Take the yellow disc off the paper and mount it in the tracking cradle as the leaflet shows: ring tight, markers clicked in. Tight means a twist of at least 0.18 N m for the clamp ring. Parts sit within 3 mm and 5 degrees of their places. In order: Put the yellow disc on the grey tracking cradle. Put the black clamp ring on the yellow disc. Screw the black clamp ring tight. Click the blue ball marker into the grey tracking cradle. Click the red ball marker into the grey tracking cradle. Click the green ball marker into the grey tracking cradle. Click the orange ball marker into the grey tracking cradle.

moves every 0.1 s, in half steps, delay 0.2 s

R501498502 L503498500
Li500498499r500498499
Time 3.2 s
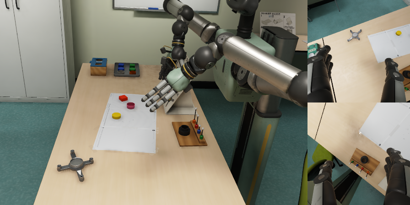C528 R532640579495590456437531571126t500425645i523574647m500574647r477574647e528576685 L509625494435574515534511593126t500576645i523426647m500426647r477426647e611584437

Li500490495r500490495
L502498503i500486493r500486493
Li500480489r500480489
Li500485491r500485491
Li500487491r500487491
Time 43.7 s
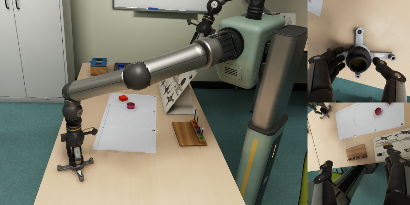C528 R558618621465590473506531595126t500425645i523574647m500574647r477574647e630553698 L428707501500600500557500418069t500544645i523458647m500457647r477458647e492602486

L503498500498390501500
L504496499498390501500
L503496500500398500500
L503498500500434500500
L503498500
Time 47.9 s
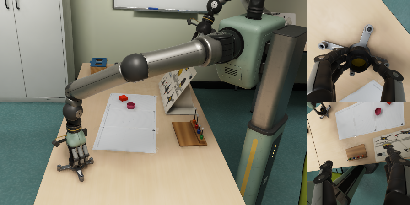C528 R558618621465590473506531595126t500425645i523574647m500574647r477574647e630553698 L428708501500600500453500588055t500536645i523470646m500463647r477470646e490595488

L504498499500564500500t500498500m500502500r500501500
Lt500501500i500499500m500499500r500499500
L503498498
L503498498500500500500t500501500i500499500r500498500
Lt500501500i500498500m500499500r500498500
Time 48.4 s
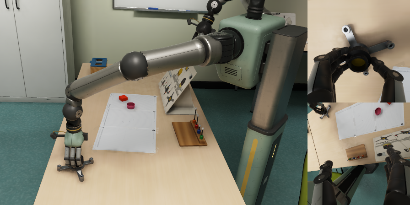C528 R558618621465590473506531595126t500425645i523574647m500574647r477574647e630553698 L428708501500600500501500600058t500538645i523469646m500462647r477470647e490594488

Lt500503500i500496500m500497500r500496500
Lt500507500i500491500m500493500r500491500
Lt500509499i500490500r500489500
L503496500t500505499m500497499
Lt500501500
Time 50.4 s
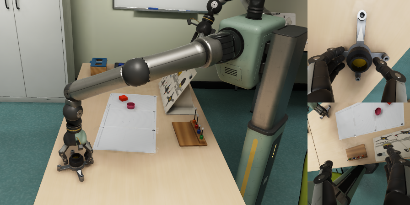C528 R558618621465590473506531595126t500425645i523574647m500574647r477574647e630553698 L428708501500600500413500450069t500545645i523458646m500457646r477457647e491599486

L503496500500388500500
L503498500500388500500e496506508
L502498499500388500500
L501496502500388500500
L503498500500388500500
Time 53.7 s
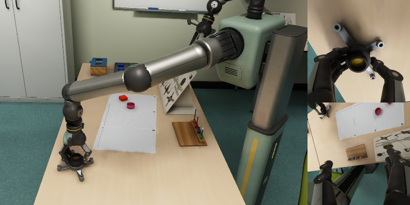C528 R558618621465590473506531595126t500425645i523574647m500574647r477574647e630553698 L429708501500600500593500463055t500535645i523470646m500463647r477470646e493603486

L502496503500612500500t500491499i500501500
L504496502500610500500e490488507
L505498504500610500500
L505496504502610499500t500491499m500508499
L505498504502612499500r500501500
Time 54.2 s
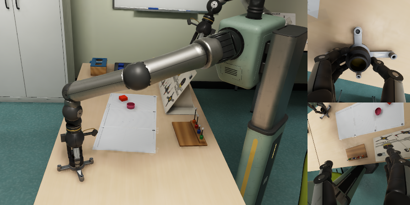C528 R557618621466590473506531595126t500425645i523574647m500574647r477574647e630553698 L428708501500600500515500401055t500536645i523470646m500463647r477470646e492601486

L507498503500612500500t500492499r500499500
L507496503500610500500
L507498503502612499500
L506498501502610499500
L506498501500612500500t500490498r500501500
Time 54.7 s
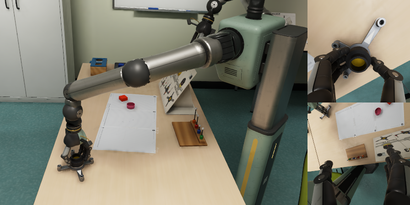C528 R557618621465590473506531595126t500425645i523574647m500574647r477574647e630553698 L428708501500600500422500437055t500536645i523470646m500463647r477469646e491599487

L506498501500612500500e494488509
L506498498500610500500
L506498498500610500500
L506498498500610500500
L506498498499610498500
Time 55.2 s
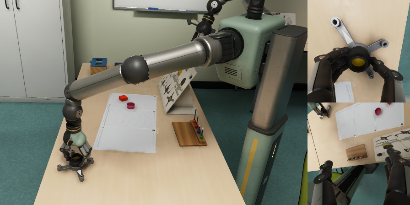C528 R558618621465590473506531595126t500425645i523574647m500574647r477574647e630553698 L428708501500600500407499536055t500536645i523470646m500463647r477470646e491596487

L506498498499610498500t500492499
L505498496500610500500
L505498496500604500500t500494499m500506499
L503496498500566500500t500498500m500502500
L503498498t500500499i500499500m500499500r500499500
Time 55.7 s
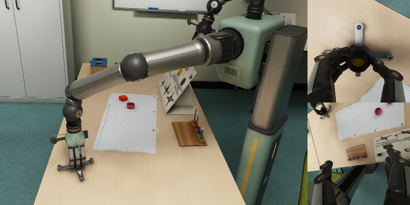C528 R558618621465590473506531595126t500425645i523574647m500574647r477574647e630553698 L428708502500600500482500598055t500536645i523470646m500463647r477470646e490595488

L503498498500504500500t500501500
Li500498500m500499500r500498500
Lt500501500i500498500m500498500r500498500
Lt500502500i500496500m500496500r500496500
Lt500506500i500491500m500493500r500491500
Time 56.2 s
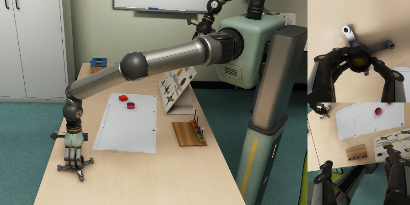C528 R558618621465590473506531595126t500425645i523574647m500574647r477574647e630553698 L428708501500600500502500600059t500539645i523469646m500462647r477469646e490594488

Lt500508500i500490500r500490500
Lt500506500i500492500m500497500
Lt500502500
Lm500501500
L503496500500492500500t500499500
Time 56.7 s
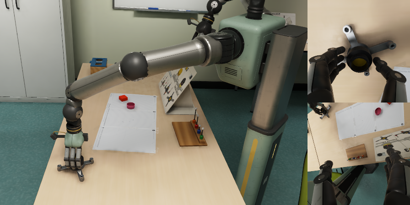C528 R558618621465590473506531595126t500425645i523574647m500574647r477574647e630553698 L428708501500600500502500600072t500545645i523459646m500456647r477458646e490594488

L503496500500456500500
L503498500500416500500m500501500e496506505
L504498499498398501500
L503496500498396501500
L503496500500396500500
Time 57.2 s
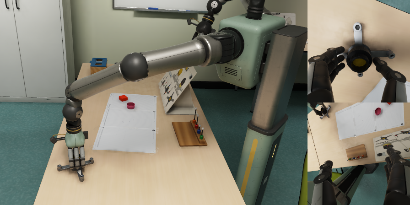C528 R558618621465590473506531595126t500425645i523574647m500574647r477574647e630553698 L428708501500600500452500588070t500545645i523458646m500457647r477458646e490595488

L503498500500394500500
L504498499500396500500
L503498500498394501500
L503496500498396501500
L504498502500396500500
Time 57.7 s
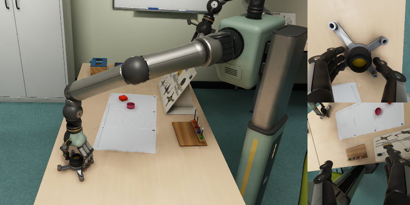C528 R558618621465590473506531595126t500425645i523574647m500574647r477574647e630553698 L428708501500600500400500508070t500545645i523458646m500457647r477458646e491598487

L503498500500396500500
L501498502500394500500e496504508
L501496502500394500500
L501496502500396500500
L504498499499396498500
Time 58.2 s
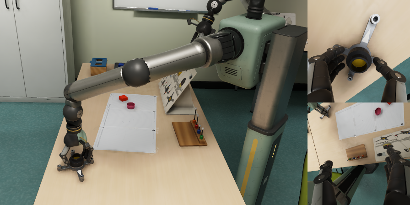C528 R558618621465590473506531595126t500425645i523574647m500574647r477574647e630553698 L428708502500600500438500421070t500545645i523458646m500457647r477458646e492599487

L503498500498396501500
L503496500498396501500
L503496500500396500500
L503498500500394500500
L503498500500394500500
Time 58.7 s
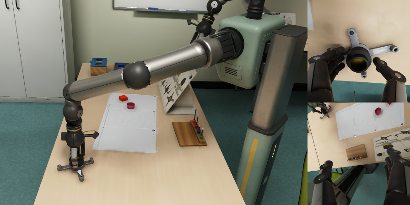C528 R558618621465590473506531595126t500425645i523574647m500574647r477574647e630553698 L428708502500600500531500405070t500545645i523458646m500457647r477458646e492602486

L502496499498396501500
L502496499498396501500
L503498500500396500500e499504506
L503498500500402500500
L501496502500438500500
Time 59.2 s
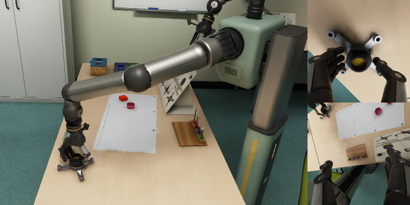C528 R558618621465590473506531595126t500425645i523574647m500574647r477574647e630553698 L428708501500600500596500473070t500545645i523458646m500457647r477458646e493604486

L504498499500478500500
hold
hold
Lt500498500i500502501m500502500r500502501
Lt500495500i500505501m500505500r500505501
Lt500492500i500505500m500508500
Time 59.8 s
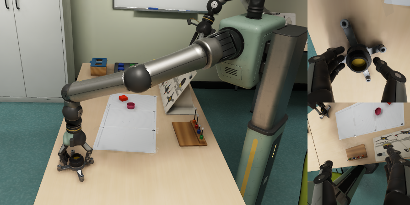C528 R558618621465590473506531595126t500425645i523574647m500574647r477574647e630553698 L428708502500600500600500501070t500545645i523458646m500457647r477458646e493604486

Lt500495500i500505500m500505500r500505500
Lt500495500i500505500m500505500r500505500
Lt500495500i500505500m500501500r500505500
Lt500492499i500503499m500504499r500503499
Lt500485497i500506499m500509499r500506499
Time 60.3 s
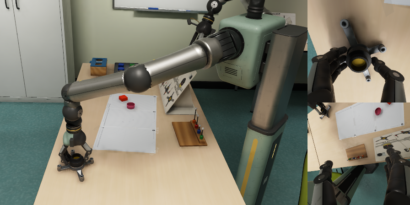C528 R558618621465590473506531595126t500425645i523574647m500574647r477574647e630553698 L428708501500600500600500501057t500538645i523465647m500463647r477465647e493604486

L502498499500506500500t500478494i500509498m500513498r500509498
L500496500500542500500
L500496500501582502500t500477494i500509498m500518497r500509498
L501496502501600502500
L501496502500604500500
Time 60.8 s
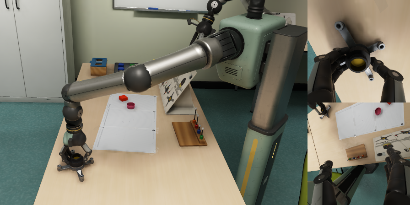C528 R558618621465590473506531595126t500425645i523574647m500574647r477574647e630553698 L429708501501600500598499479054t500535644i523471646m500463647r477470646e493604486

L501496502500606500500r500508499
L502496503500602500500
L502496503500602500500
L504496502502602499500
L504496502502602499500e493488507
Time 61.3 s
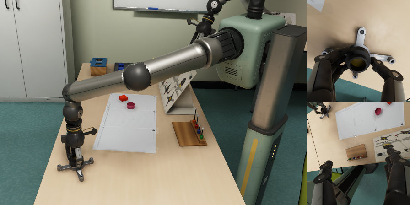C528 R558618621465590473506531595126t500425645i523574647m500574647r477574647e630553698 L428708501500600500530500404054t500535645i523471646m500463647r477471646e492602486

L505496504500604500500
L505496504500602500500
L505496504502602499500
L506496501502604499500
L506496501500604500500
